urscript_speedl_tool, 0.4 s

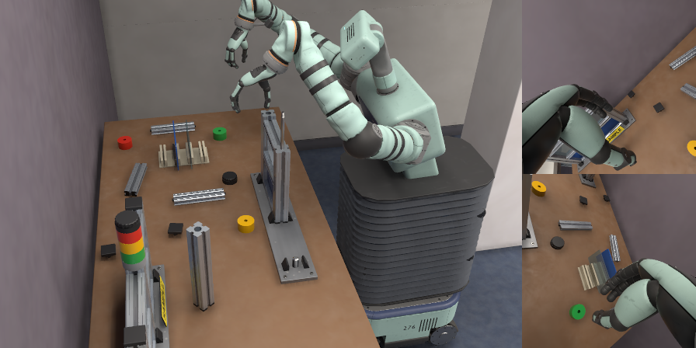R -70 828 1799, 14 97 18, -76 22 -61, 22, tips 10 22 104, 18 57 105, 3 56 105. L -23 711 1293, -2 100 0, 98 2 20, 60, tips 12 -3 104, 18 -76 105, 3 -76 106. Base. Camera 1142, 0 58 81, 100 0 0

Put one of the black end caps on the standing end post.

speedl(in_tool([0.000, 0.000, 0.000, 0.00, 0.00, 0.00]), a=5) # right
rq_move(187) # right
set_thumb([0.000, 0.000, 0.000]) # right
set_index([0.000, 0.000, 0.000]) # right
set_middle([0.000, 0.000, 0.000]) # right
speedl(in_tool([-0.161, -0.175, 0.142, 0.00, 0.00, 0.00]), a=5) # left
rq_move(63) # left
set_thumb([0.000, 0.000, 0.000]) # left
set_index([0.000, 0.000, 0.000]) # left
set_middle([0.000, 0.000, 0.000]) # left
set_base([0.000, 0.000, 0.000])
